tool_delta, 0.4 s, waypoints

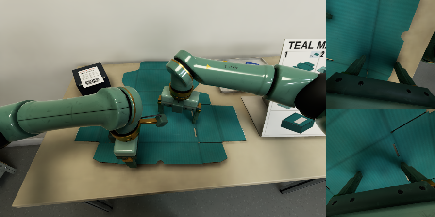R 53 439 330, 0 100 1, 97 0 -25, 110. L -87 427 198, -1 100 5, 0 5 -100, 81. Base. Head 0 50. Camera 453, 0 77 64, 100 0 0

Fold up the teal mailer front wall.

R499500514500499499501 L501494493501500499499 B500500500
